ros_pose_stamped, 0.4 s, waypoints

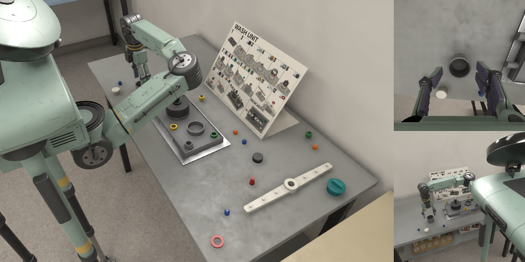R 535 399 70, 1 0 -100, 12 -99 0, 71. Base. Camera 189 -690 824, 36 63 -69, 87 -50 0
pose: {position: {x: 0.5354, y: 0.3994, z: 0.0700}, orientation: {x: 0.998, y: 0.058, z: 0.003, w: 0.000}}
gripper: {position: 0.0713}
base: {forward: 0.0000, left: 0.0000, turn_left: 0.000}

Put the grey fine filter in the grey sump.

pose: {position: {x: 0.5345, y: 0.3992, z: 0.0437}, orientation: {x: 0.998, y: 0.058, z: 0.003, w: -0.001}}
base: {forward: -0.0002, left: 0.0001, turn_left: 0.000}
